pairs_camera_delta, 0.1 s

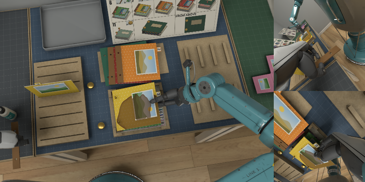R 60 38 948, -95 23 21, 27 24 93, 0, tips 16 41 124, 22 53 125, 7 54 125. L -389 174 874, 0 29 96, -99 14 -4, 9, tips 17 -29 107, 18 -62 109, 6 -45 64. Base. Camera 979, 0 -30 -95

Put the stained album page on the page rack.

R: position x=+2 y=-1 z=-2 rotation rx=+0.1 ry=-1.4 rz=+0.4 thumb thumb_x=+5 thumb_y=+40 thumb_z=-25 index index_x=-3 index_y=-28 index_z=-17 middle middle_x=-2 middle_y=-15 middle_z=-9 | L: position x=+0 y=+0 z=+0 grip=-9 thumb thumb_x=+0 thumb_y=-3 thumb_z=-2 index index_x=+1 index_y=+6 index_z=-3 middle middle_x=+0 middle_y=+0 middle_z=+0 | base forward=+0 left=+0 turn_left=+0.0
